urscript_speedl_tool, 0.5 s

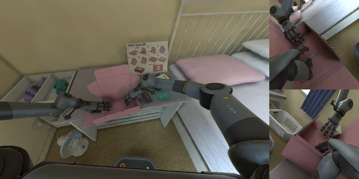R -7 589 405, -5 100 0, -95 -5 -32, 96, tips 17 -9 122, 29 106 123, 6 107 125, -18 107 121. L -279 597 306, 0 100 1, -95 0 -32, 49, tips 28 -82 93, 33 -142 96, 6 -153 102, -23 -151 88. Base. Head 3 48. Camera 1364, 0 74 67, 100 0 0

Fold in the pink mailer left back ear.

speedl(in_tool([0.000, 0.000, 0.000, 0.00, 0.00, 0.00]), a=5) # right
rq_move(0) # right
set_thumb([0.000, 0.000, 0.000]) # right
set_index([0.000, 0.000, 0.000]) # right
set_middle([0.000, 0.000, 0.000]) # right
set_ring([0.000, 0.000, 0.000]) # right
speedl(in_tool([0.000, 0.000, 0.000, 0.00, 0.00, 0.00]), a=5) # left
rq_move(123) # left
set_thumb([0.000, 0.000, 0.000]) # left
set_index([0.000, 0.000, 0.000]) # left
set_middle([0.000, 0.000, 0.000]) # left
set_ring([0.003, 0.019, 0.021]) # left
set_base([0.000, 0.000, 0.000])
set_head([0.00, 0.00])
